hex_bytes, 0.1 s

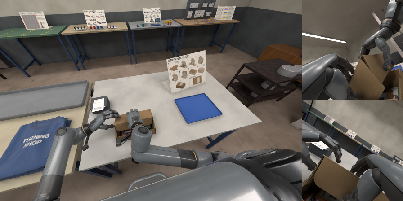R -118 527 297, -21 93 31, -22 -36 91, 53, tips 17 12 123, 27 81 125, 6 82 125, -16 81 121. L -214 542 312, 74 56 37, -36 79 -49, 50, tips 16 -14 124, 27 -80 125, 6 -81 124, -16 -81 121. Base. Head -14 49. Camera 1460, 0 75 66, 100 0 0

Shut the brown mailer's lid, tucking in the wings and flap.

8077FD7F78008008007B18008008008008008008008027F38008008008047EF7F3800800800546800800800800800800800800800800800800800800800800800
